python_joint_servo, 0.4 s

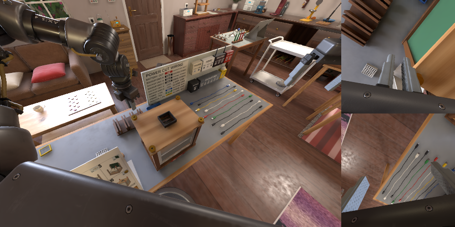R joints 142 33 -132 89 -84 42 132, 520 -360 1232, 0 0 -100, 0 100 0, 110. L joints 125 38 -126 121 -65 17 -34, 462 280 1047, 0 -1 -100, -37 -93 1, 14. Torso joints 761. Base. Head 12 50. Camera 126 16 1452, 63 13 -77, 21 -98 0
right.servo_j([2.484, 0.577, -2.302, 1.550, -1.473, 0.729, 2.298])
right.gripper.move(0.110)
left.servo_j([2.185, 0.658, -2.198, 2.107, -1.129, 0.295, -0.586])
left.gripper.move(0.014)
torso.move(0.761)
base.move(0.000, 0.000, 0.000)
head.move(0.207, 0.874)

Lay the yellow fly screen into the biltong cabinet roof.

right.servo_j([2.483, 0.579, -2.301, 1.554, -1.471, 0.726, 2.301])
left.servo_j([2.116, 0.946, -2.253, 2.089, -1.225, 0.157, -0.910])
torso.move(0.762)
